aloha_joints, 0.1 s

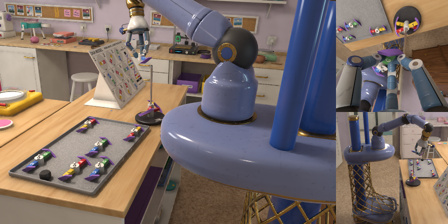R joints 21 62 -62 59 45 104 72, 411 -365 1047, -21 29 -93, -80 -60 0, 6, tips 0 -21 145, 5 3 145, -5 3 146. Torso joints 591. Base. Camera 84 736 1270, 17 -91 -38, -98 -20 4
[0.372, 1.081, -1.088, 1.031, 0.792, 1.813, 1.250, 0.04, 0.000, -0.021, 0.145, 0.005, 0.003, 0.145, -0.005, 0.003, 0.146, 0.591, 0.000, 0.000, 0.000]

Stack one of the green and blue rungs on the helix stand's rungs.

[0.456, 1.102, -1.071, 0.961, 0.760, 1.832, 1.162, 0.12, 0.000, -0.001, 0.134, -0.022, -0.012, 0.122, 0.022, -0.012, 0.122, 0.591, 0.000, 0.000, 0.000]
